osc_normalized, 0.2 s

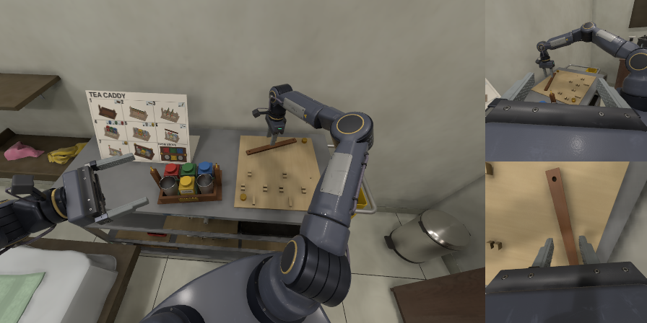R 583 -403 71, 1 6 -100, 98 -19 -1, 44. L 364 95 329, 11 -99 -7, -98 -9 -20, 110. Base. Camera 43 -31 690, 58 -25 -77, -39 -92 0

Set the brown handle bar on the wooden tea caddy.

[0.002, -0.064, -0.029, -0.061, 0.007, 0.148, 0.20, 0.000, 0.000, 0.000, 0.000, 0.000, 0.000, -1.00, 0.000, 0.000, 0.000]
